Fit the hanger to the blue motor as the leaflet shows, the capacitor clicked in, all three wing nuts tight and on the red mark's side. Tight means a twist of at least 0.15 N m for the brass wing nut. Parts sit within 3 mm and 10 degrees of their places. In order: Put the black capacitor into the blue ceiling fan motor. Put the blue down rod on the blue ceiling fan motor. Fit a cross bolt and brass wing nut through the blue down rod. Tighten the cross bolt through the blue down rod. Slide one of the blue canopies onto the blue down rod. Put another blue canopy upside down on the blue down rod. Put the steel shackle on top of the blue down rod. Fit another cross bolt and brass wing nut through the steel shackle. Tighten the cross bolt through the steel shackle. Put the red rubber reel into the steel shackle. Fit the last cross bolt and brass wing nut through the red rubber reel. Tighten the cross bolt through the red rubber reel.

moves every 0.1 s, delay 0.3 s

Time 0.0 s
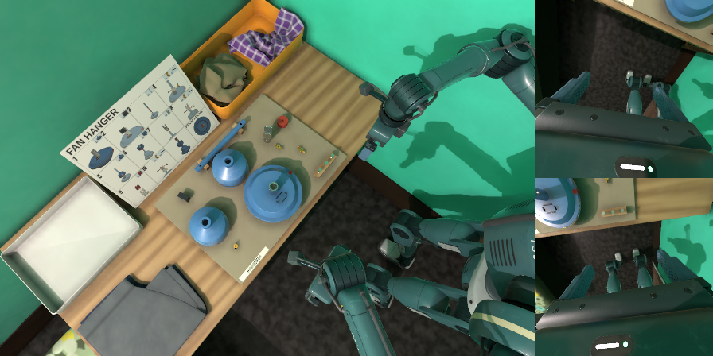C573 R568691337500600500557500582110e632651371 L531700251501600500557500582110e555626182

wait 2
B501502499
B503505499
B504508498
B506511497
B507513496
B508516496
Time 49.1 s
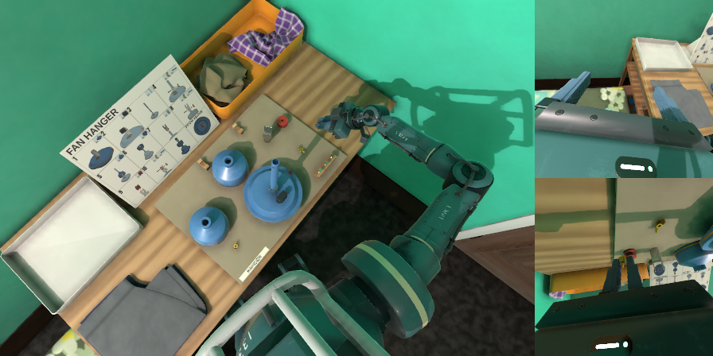C573 R542743375439574526460500408011e613675301 L348696143452551571583500556110e432709130

B498498496
B490493484
B479486466
B469480450
B462476438
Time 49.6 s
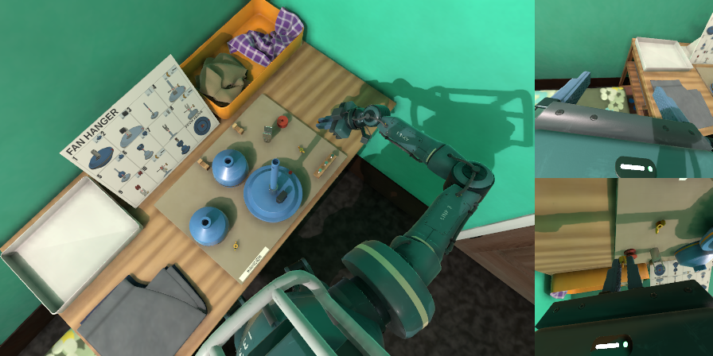C573 R543743374439574527460500408011e613675301 L348697143452552571583500556110e432709130

B458474432
B458474433
B462476438
B469480449
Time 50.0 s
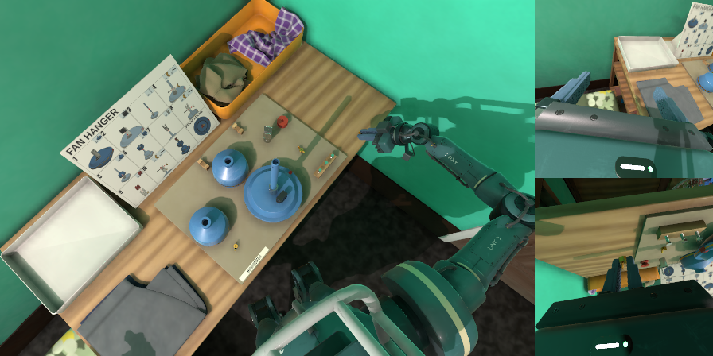C573 R584744362444574536446500416011e638675282 L355696164463552577591500542110e435709137

B478486464
B489493481
B498499489
B503501481
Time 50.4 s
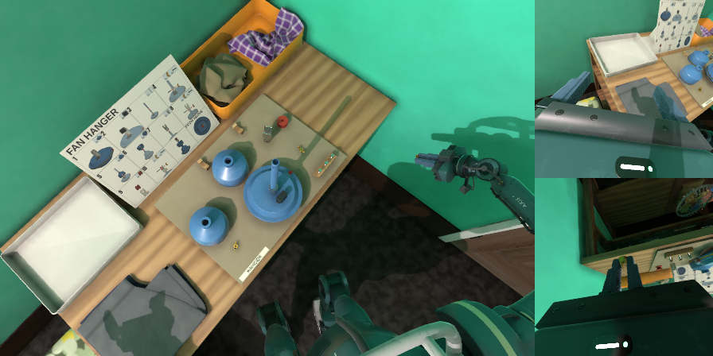C573 R626743341450574545433500426011e667675251 L367696184477552583596500527110e441709145

B505501464
B507501447
B507501437
B507500433
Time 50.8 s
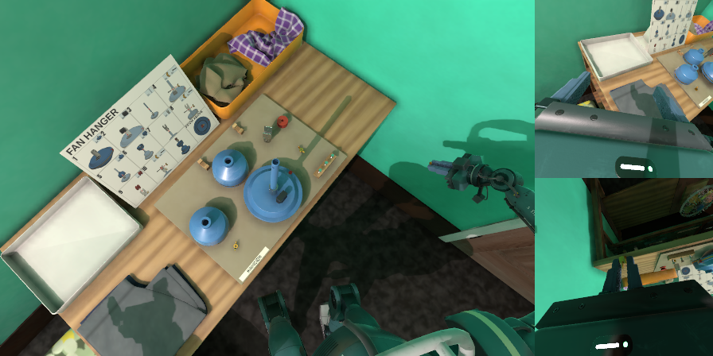C573 R635743336453574547429500430011e672675242 L368697193481552584598500521110e442709148

B507500434
B507500441
B505501454
B503500470
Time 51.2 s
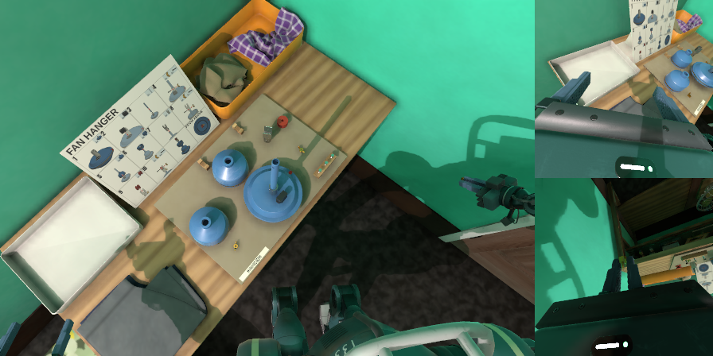C573 R659743320462574555417500444011e679675223 L371697229497552586600500503110e436709170

hold
hold
hold
hold
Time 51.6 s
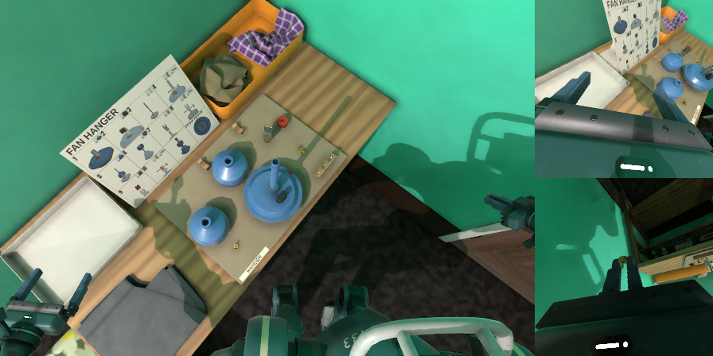C573 R674743308469574559411500454011e682675207 L377697252507552585600500491110e434709188

hold
L501500501
L503500503500500497500
L507500507499500494500
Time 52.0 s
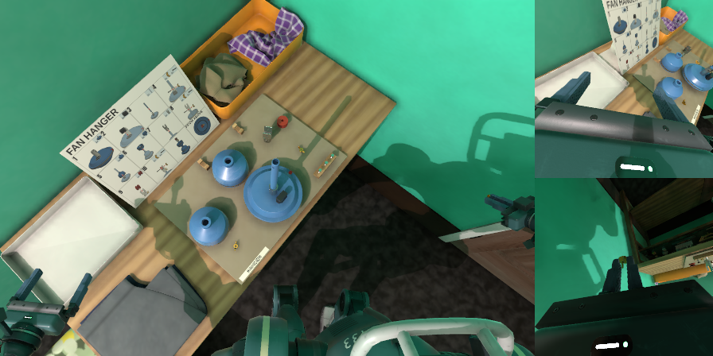C573 R674743308469574559411500454011e682675207 L377696251507552585600500492110e434709188

L514501513499501489500
L521501519499501485500
L526501523498502482500e499499499
L528501524497502481500e499497496
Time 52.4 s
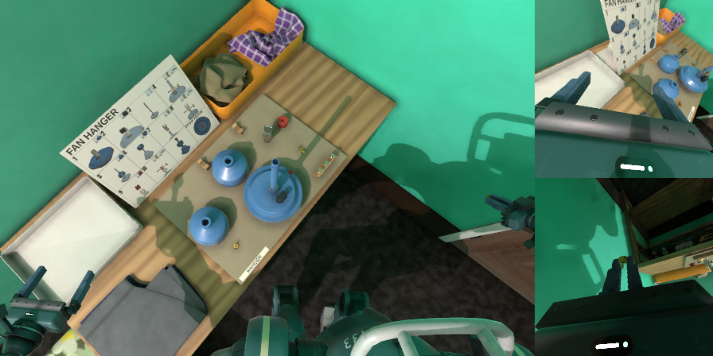C573 R674743308469574559411500454011e682675207 L379697253510552585599494492110e434709189

L529501524497502480500e499499501
L530500524497503480492
L532499525496503481500
L534498525495504481492
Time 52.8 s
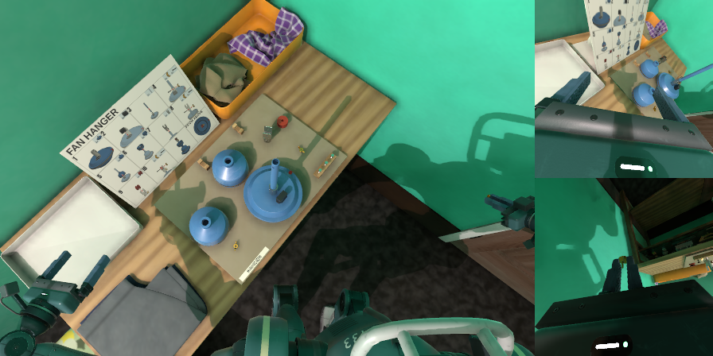C573 R674743308469574559411500454011e682675207 L390697263525550583594469490110e433709189

L535497525494504481500
L536497525494505482493
L538495525493505483500
L539494524492506483492
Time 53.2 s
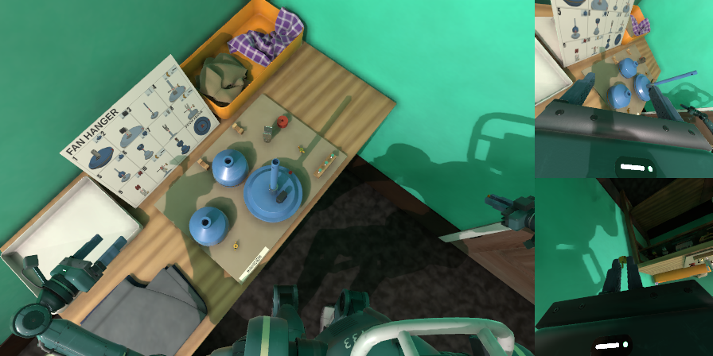C573 R674743308469574559411500454011e682675207 L403697274542545578581443489096e433710193

L541492524492506483500
L542491523491506484493
L545490523490507485500e493493512
L546489522489508486491
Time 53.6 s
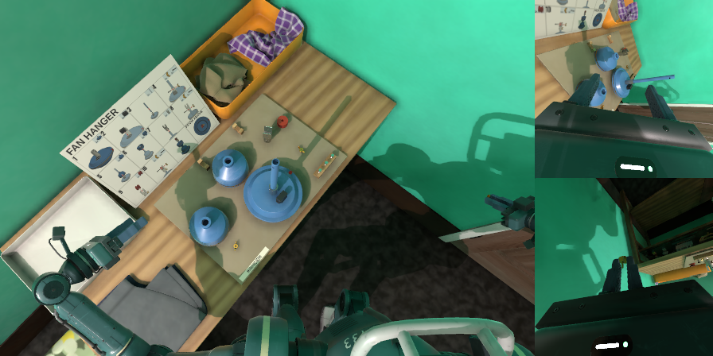C573 R674743308469574559411500454011e682675207 L418695283557541571566425491081e432710198

L547488520488509487500
L549487520487509487492
L550486519487509489500
L551486517486509491491
